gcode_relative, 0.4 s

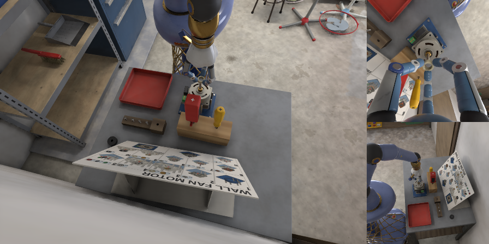R 425 157 177, 1 1 -100, -38 92 0, 22, tips 0 -18 146, 17 10 146, -17 9 146. Base. Camera 830 219 688, -41 -14 -90, -23 97 -5

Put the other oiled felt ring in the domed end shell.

G91 G1 X-0.4 Y-0.6 Z-22.1 A0.0 B0.0 C-0.2 S7.0
